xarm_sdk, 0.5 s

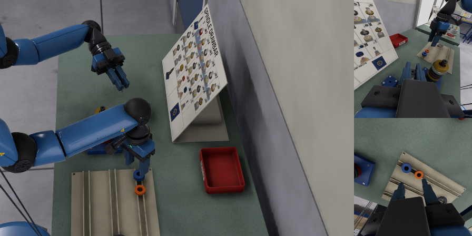R 541 -36 966, 0 0 -100, 65 -76 0, 47. L 518 259 1019, 43 -83 -34, -89 -46 0, 14. Base. Camera 451 -1014 2175, 14 69 -71, 99 -13 6
right.set_servo_cartesian([541.0, -36.1, 966.4, 180.0, -0.3, 40.4])
right.set_gripper_position(424)
left.set_servo_cartesian([517.7, 259.2, 1019.2, 180.0, -70.2, -62.5])
left.set_gripper_position(131)
base.move(0.0, 0.0, 0.0)

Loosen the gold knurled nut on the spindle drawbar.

right.set_servo_cartesian([529.5, -13.6, 989.0, 179.9, -0.2, 21.5])
right.set_gripper_position(479)
left.set_servo_cartesian([517.6, 259.3, 1019.2, 180.0, -70.2, -62.5])
left.set_gripper_position(4)
base.move(0.0, 0.1, 0.0)
